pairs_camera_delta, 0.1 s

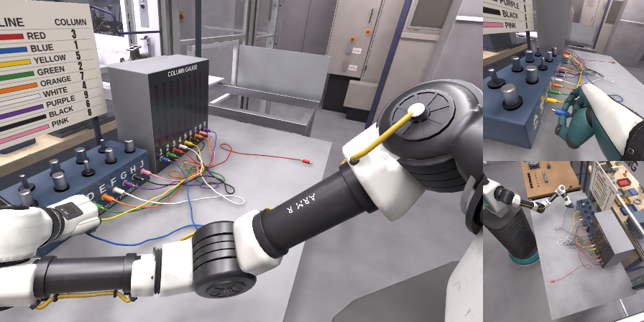R -369 141 590, -43 54 72, 51 -52 69, 2, tips 18 34 106, 19 57 108, 7 45 63, -10 43 56, -22 42 51. Base. Camera 515, 8 -87 -48

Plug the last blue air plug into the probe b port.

position x=+12 y=+20 z=+28 rotation rx=+3.0 ry=-0.4 rz=-3.9 grip=-2 thumb thumb_x=+1 thumb_y=+3 thumb_z=-1 index index_x=+1 index_y=-5 index_z=-3 middle middle_x=+0 middle_y=-1 middle_z=+1 ring ring_x=+0 ring_y=+0 ring_z=+0 little little_x=+1 little_y=-1 little_z=+1 | base forward=+0 left=+0 turn_left=+0.0
